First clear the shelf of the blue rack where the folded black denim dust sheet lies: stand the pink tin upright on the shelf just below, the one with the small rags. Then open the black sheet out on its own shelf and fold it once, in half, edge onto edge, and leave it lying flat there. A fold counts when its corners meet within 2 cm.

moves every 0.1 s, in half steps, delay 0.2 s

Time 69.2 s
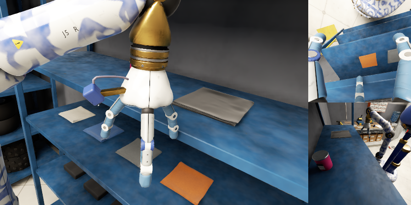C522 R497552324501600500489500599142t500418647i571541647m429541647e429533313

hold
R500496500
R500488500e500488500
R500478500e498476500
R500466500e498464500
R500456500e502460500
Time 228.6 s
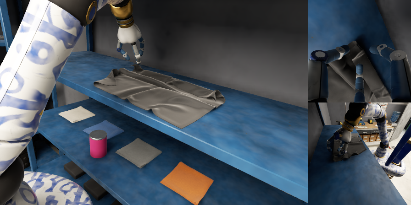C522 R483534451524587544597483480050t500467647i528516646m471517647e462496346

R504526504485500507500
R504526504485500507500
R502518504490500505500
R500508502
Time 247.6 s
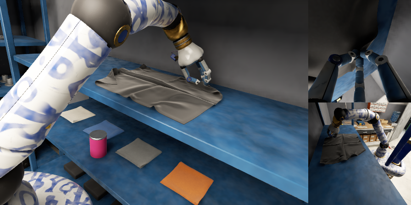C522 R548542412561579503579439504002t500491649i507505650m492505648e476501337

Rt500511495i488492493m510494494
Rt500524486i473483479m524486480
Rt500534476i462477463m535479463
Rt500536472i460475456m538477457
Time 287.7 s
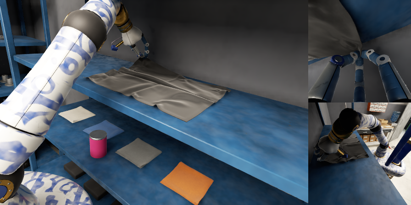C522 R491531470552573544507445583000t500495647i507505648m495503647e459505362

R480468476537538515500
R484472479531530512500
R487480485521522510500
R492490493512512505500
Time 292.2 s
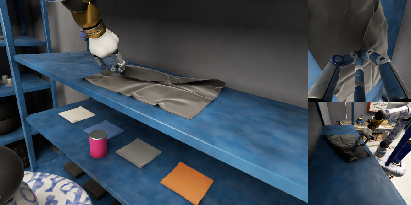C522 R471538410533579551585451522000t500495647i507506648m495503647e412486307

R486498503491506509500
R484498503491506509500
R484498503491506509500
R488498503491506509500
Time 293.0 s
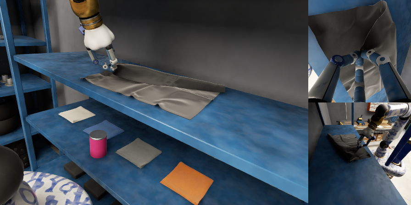C522 R465537410527588539591464519000t500495647i507506648m495503647e417485312

R500500500
hold
hold
hold
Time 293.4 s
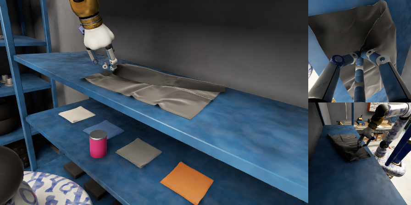C522 R465537410527588539591464519000t500495647i507506648m494503647e417485312

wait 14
R490502501500504504500
R482504501499508508500
R476504500497512512500
R476504500497512512500
R476504502497512512500
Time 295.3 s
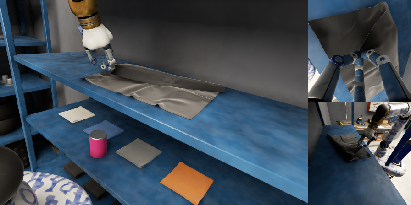C522 R463538410525589537593467515000t500495647i507506648m495503647e417485312

R476504500497512512500
R476504500497512512500
R476504500499512512500
R476504502499510512500
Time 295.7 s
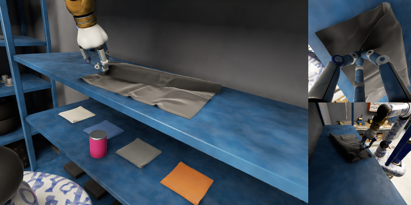C522 R457539410521592533597476507000t500495647i507507648m495503647e418485313

R480504500497508512500
R488502501498506506500
hold
hold
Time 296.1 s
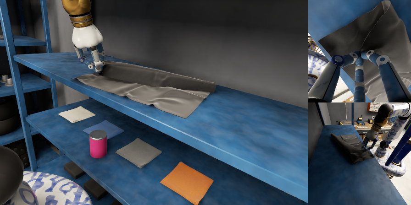C522 R453540410516594531599484500000t500495647i506507648m495503647e419484314

Ri468474462
Ri472475465
hold
hold
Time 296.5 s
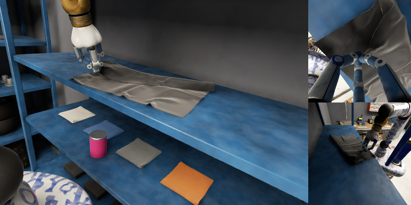C522 R452540411516594530599483500000t500496647i497507644m492500647e419484314

hold
R502506500496500504500
R502512500492500505500
R504514502490500505500
R502514500489500507500
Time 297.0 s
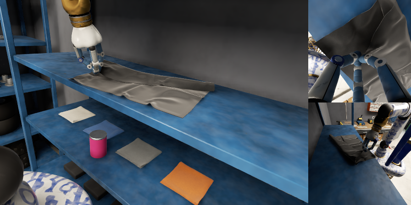C522 R452541410514595528599485500000t500496647i497507644m492499647e421484316

R502514500489500507500
R502512500490500505500
hold
R500502500
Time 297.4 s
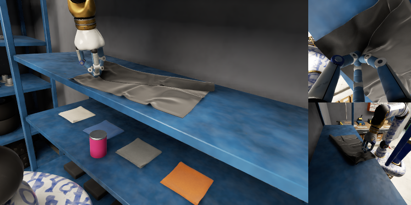C522 R453544410510597521599489501000t500496647i497507644m492499647e427484319

hold
hold
Rt500532475i472476466m540481460
Rt500522483i481482478m531487473
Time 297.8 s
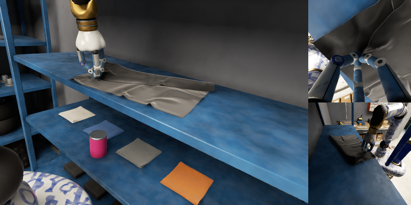C522 R453544411510598519599490501000t500496647i497507644m492499647e428484320

Rt500499495i503495495m508500492
R500500500t500483500i521505503m489510499
Rt500481501i524507504m487511500
Rt500485502i518507504m488511502
Ri510503501
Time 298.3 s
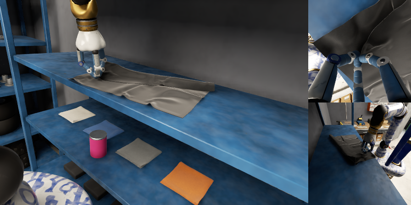C522 R453544411510598519599490501002t500491645i502507643m491501645e428484320

Rt500499500m498503500
hold
Ri500499500
hold
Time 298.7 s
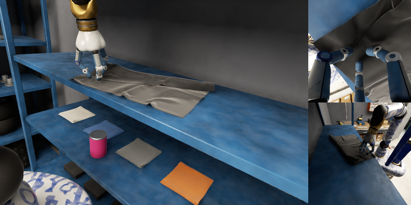C522 R453544411510598519599490501032t500476647i521512646m479512646e428484320

hold
R486490497502500498500t500494500i505503501m495503501
R476482496506498496500t500489500i510506501m490506501
R480478494514496497500t500487500i512507500m488507500
R494478496520492500500
R504476496524488500500
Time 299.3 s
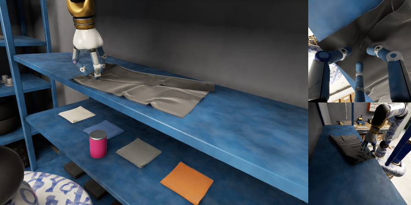C522 R450542410511597523599488502046t500469647i527515647m474515647e423484317

R506478498526488500500
R506482498522490500500
R506486498516492501500
R504492500510496501500
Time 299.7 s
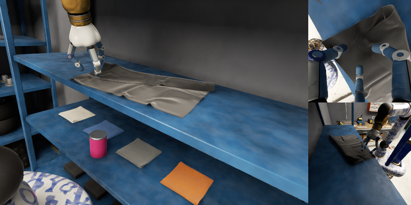C522 R450537410509591540599488507060t500462647i533519646m467519646e414485310

R500498500
hold
hold
R522500500496488494500t500497500i502501500m498501500
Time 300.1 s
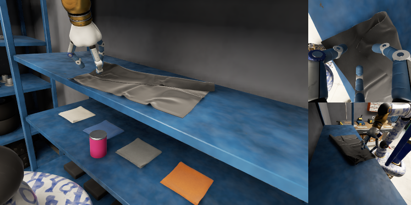C522 R450536410507589545599487509060t500462647i533519646m467519646e413486308

R544500499495476486500t500491500i507504500m493504500
R568502499494466479500t500490500i508505500m492505500
R580502498494460477500
R584502499492456475500
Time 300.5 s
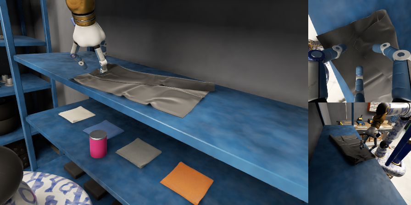C522 R457536410508589544596481521069t500457647i537521646m463521647e418485311

R588506499490456475500
R586512499483458481500
R584520499475460486500
R574522500465466491500
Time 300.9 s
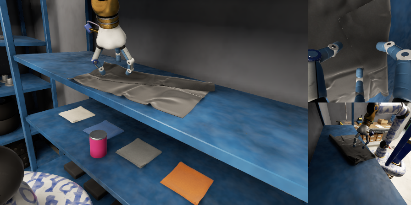C522 R475537410509591541580469551080t500452647i541524646m459524646e429484317

R560520501460474497500
R538516503464484501500
R520514504472492502500
R508510501482498503500
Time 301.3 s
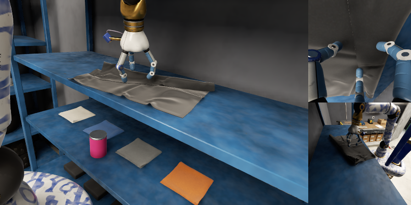C522 R489541409506598518564482575080t500452647i541524646m459524646e447487329

R502508500488500505500
R502508500490500505500
R502512502490500505500
R500518502492500505500
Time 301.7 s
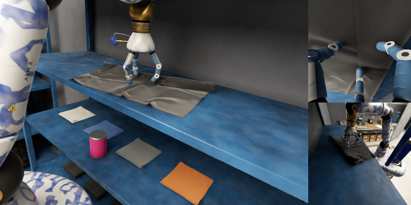C522 R491543409503600506563494578080t500452647i541524646m459524646e453489335

R500520500
R500516498498500502500
hold
hold
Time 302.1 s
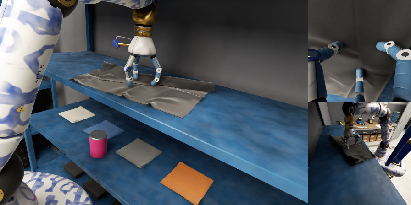C522 R491546410500600501563499578080t500452647i541524646m459524646e455490337

R515506507500506502500m499499501
R533506517500514502500
R544506522498518502500i500500501
R542504521500516500500
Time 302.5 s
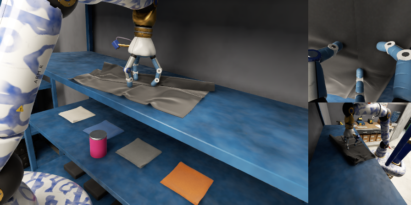C522 R493546410501600501565499576079t500452647i542524646m459523646e457492339

R527490512506510496500m498502501
R514474503515504489500
R508468495524494480500
R511472489528486474500
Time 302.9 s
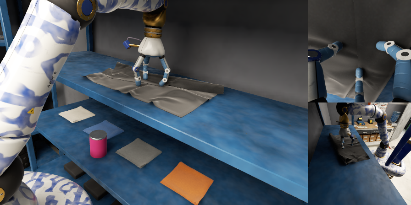C522 R500545414502600503572496570080t500452647i542524647m458524647e459493341

R519478485526478472500m501500500
R525480482522472472500
R532480478520466473500
R536478477516462475500
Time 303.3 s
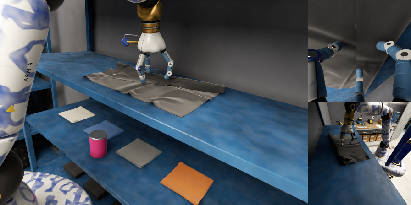C522 R503540413517597520563474573081t500452647i542524647m458524647e451488331

R538476477514462477500
R536478479514464479500
R527482482511470483500
R521486488509478487500
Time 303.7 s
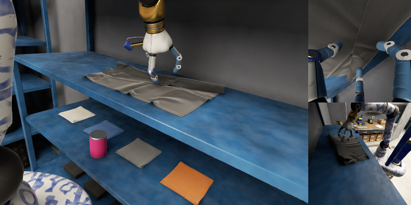C522 R511535408526588539532454583080t500452647i542524647m458524647e441485322

R512494495505488492500
R504498496
hold
hold
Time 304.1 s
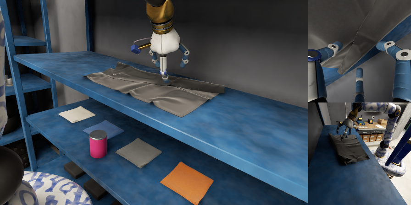C522 R515533406527584548516447584080t500452647i542524647m458524647e440484321

hold
hold
hold
R498500500
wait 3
R524500500498510496500t500503500i498499500m502499500
R552500500493522489500t500508500i493496500m507496500
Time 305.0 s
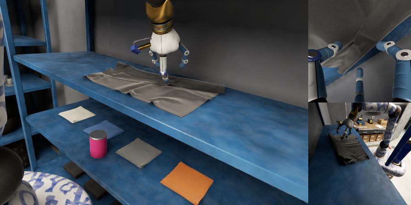C522 R515533406527584547516447583080t500452647i542524647m458524647e440484321

R578500502487534485500t500512500i489494500m510494500
R592500501481540482500t500512500i489494500m511494500
R600502502479542486500t500504499i495497499m505497499
R604506502477542492500t500515495i481489493m519489493
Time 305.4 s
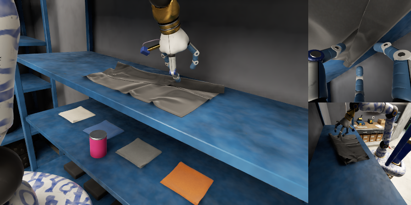C522 R530533406543584533530452583060t500463647i533519647m467519647e449486326

R608514504480538496500t500503500i497498500m503498500
R604520506484534501500t500510498i488493496m512493496
R586518503490526501500t500496503i506503503m494503503
R562516503492518499500
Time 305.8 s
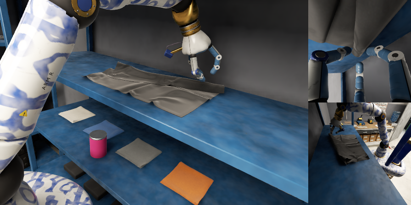C522 R552535406550586508551463578039t500471645i523513645m477513645e468498342

R532508501
R512502499498504498500t500498500
Ri501501500
hold
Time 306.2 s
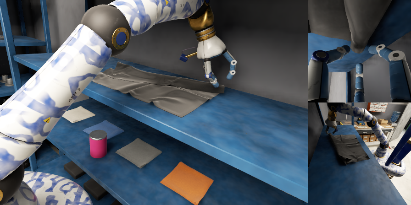C522 R560537406550587501557466574047t500468647i527515647m473516647e476506349

R500502500
R500512500
R502524500
R504530500
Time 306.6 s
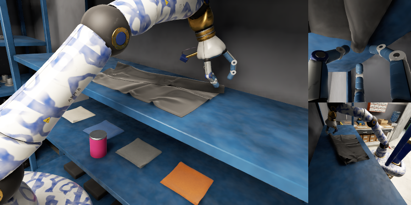C522 R560538406550587501558466574048t500468647i528516647m472516647e475506349

R504528500
R502516500
hold
hold
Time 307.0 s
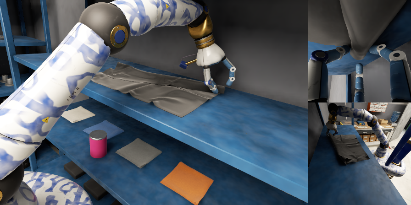C522 R561543407550586501558466574048t500468647i528516647m472516647e475505348

hold
Rt500514502i491495502
Rt500518499i487492498
Rt500520498i486492497
Rt500523493i484491494
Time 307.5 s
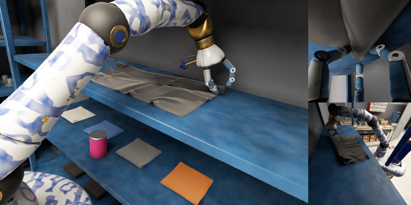C522 R561543407550586501557466574036t500478648i522513648m472516647e475505348

Rt500518494i486492495
Ri486492495
Ri487491494
hold
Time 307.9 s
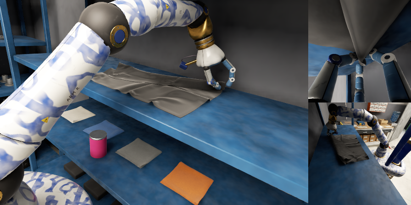C522 R561543407550586501557466574016t500496644i510507645m472516647e475505348

hold
R495480492510502497500
R487462483519504491500
R480446474525506488500
R478444470529508486500
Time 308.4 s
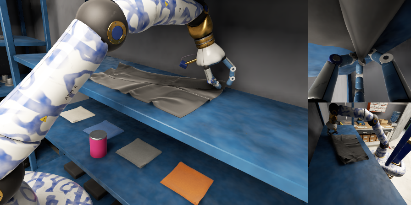C522 R560539405553585506557459571016t500495644i510507645m472516647e472501344

R473448462533508489500
R464452449535510491500
R451460436539510493500
R443470427540510497500
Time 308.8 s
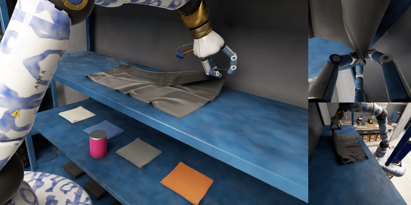C522 R554529398561577521557440556016t500495644i510507645m472516647e457489330

R438486421532512506500
R438506421521514516500
R441524429506514527500
R447536434497512534500
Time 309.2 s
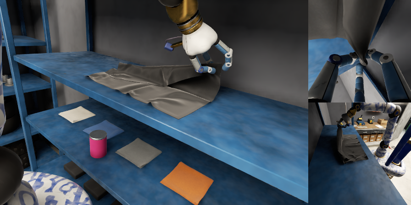C522 R542525382562571533562430535016t500496644i510507645m472516647e436484318

R458538447491510533500
R465536457489508533500
R474532468488504531500
R480530474486502531500
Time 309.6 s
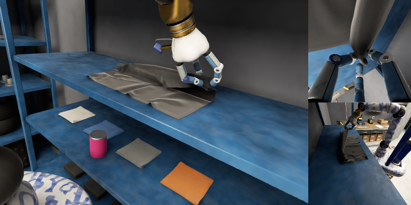C522 R532533370547584526579446531016t500496644i510507645m472516647e431484316

R485528481484502531500
R487522485484502529500
R491518487486502525500
R495512490488500521500
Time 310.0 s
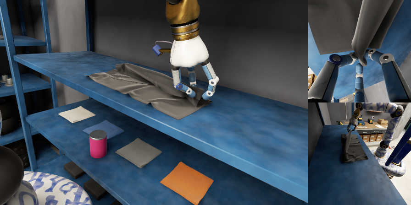C522 R528539365529594516588467534016t500496644i510507645m472516647e438484318

R498506496493500513500
hold
hold
R498500500
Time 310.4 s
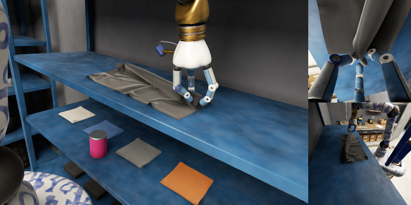C522 R527541364520597511591478535016t500496644i510507645m472516647e443485319

hold
R500500500
hold
R500500500498500502500
R500500500495498508500
R502502500491498515500
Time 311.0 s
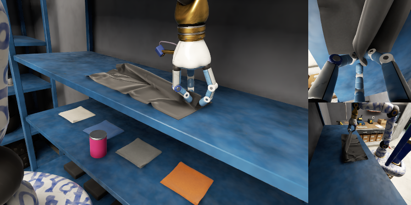C522 R526541364519598510591478535016t500496644i510507645m472516647e444485319

R504504500486496523500
R504504500482496527500
R502504500482496529500
R500506500482496529500
